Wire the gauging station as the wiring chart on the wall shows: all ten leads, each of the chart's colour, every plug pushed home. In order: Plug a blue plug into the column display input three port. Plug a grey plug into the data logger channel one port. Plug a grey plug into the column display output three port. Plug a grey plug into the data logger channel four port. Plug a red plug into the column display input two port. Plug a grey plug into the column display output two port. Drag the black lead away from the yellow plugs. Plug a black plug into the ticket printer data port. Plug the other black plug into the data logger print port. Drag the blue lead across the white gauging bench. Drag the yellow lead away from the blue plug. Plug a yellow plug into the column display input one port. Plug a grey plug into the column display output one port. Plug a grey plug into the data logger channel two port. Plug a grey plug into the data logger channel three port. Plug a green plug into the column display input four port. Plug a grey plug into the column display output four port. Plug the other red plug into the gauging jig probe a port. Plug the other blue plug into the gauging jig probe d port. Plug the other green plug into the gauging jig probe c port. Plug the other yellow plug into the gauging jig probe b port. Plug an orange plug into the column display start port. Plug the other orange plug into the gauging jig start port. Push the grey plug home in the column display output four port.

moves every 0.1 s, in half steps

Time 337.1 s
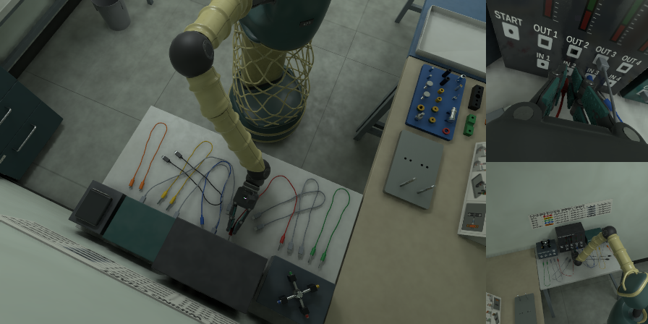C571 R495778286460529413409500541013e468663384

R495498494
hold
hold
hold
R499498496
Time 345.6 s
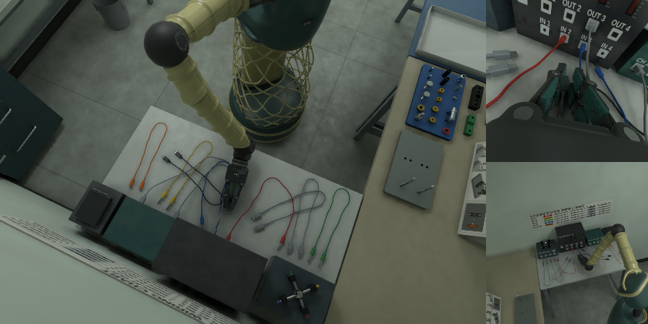C571 R492785310477534409403500525015e451662392

R509458492499506502500
R515452486500512500500
R522450475500516500500
R523450467500518500500e545470495
R520454462500516500500
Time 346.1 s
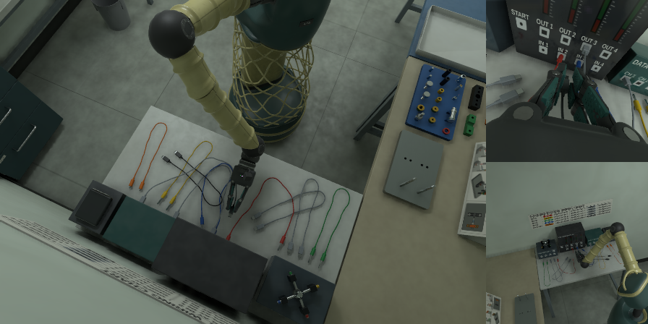C571 R495773304467534412406500535015e458654392

R514462460498512501500
R507472458
R499480456498502501500
R496486459498500501500
R494488465
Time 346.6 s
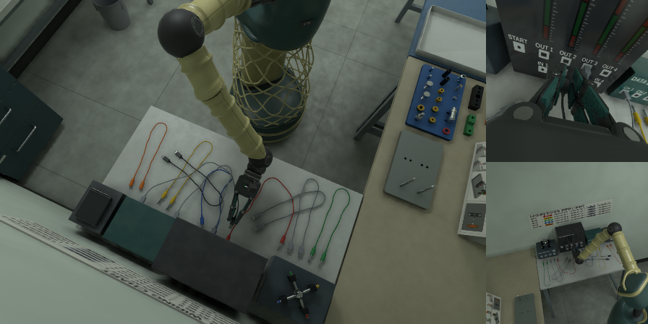C571 R497767293461532414409500541015e463653391

R493490469
R492494472498500499500
R492498477e506504495
R493500481
R495498484
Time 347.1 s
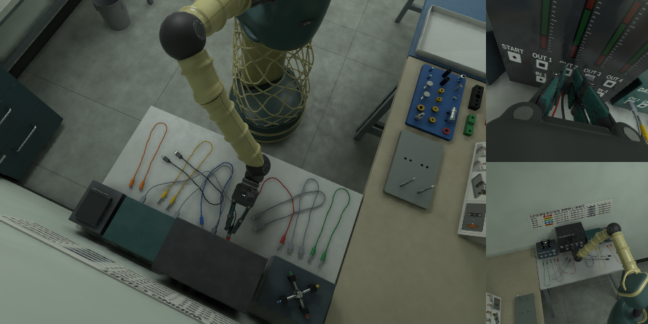C571 R495765285462532413409500541015e464654390

R497498491
R499498496
hold
hold
hold
R497500495
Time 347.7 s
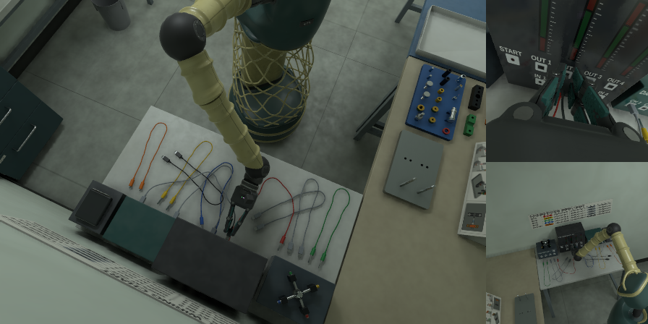C571 R494765284462532413409500541015e464654390

R495500490
R495500490
R498498493
R500498494
R500498494
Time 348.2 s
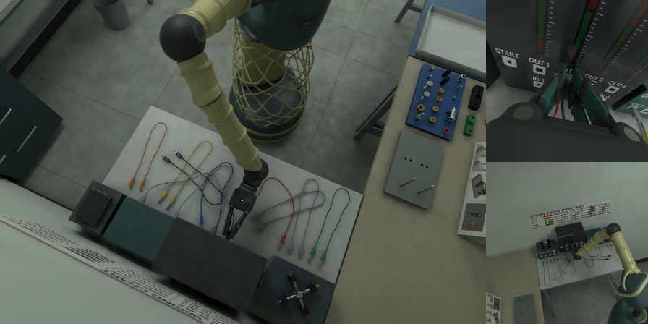C571 R493766282462532413409500541015e464655389

hold
hold
hold
R497498495
R497498491
R495498488
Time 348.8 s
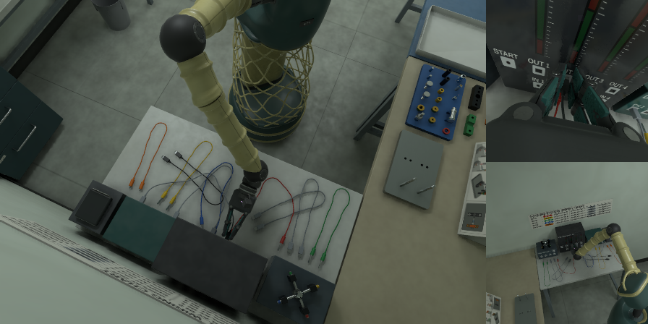C571 R492766281462532413409500541015e464655389

R495498488
R494498486
R495498484
R494498486
hold
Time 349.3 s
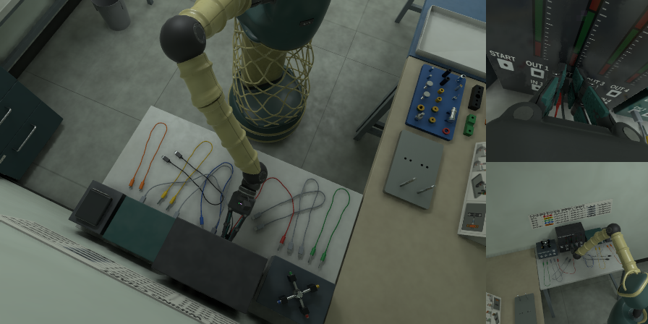C571 R492766279462533414409500541015e464656389

hold
R497498495
R501498498
R501498502
R503498505
hold
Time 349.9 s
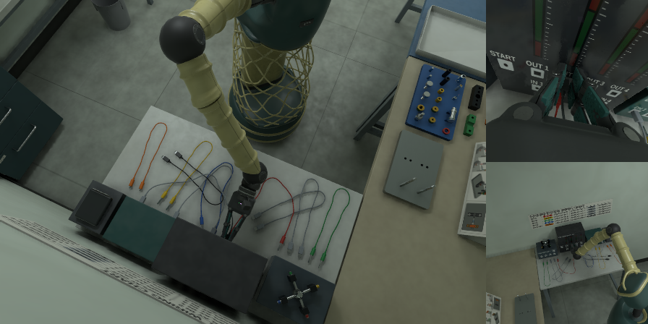C571 R492766279462532413409500541015e463656389

R503498505
hold
hold
R503498505500500500515
R503498505500500500511
hold
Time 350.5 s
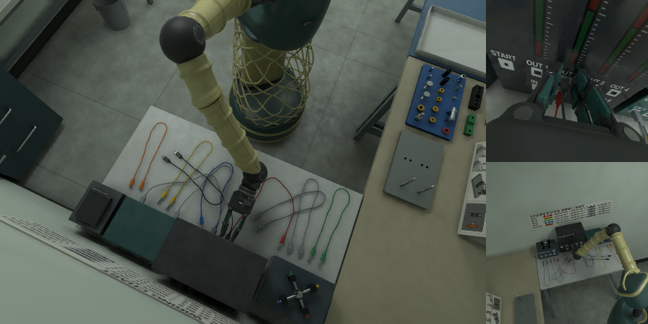C571 R492766280462531413409500540030e463656389

hold
hold
hold
R504494507
R509488519
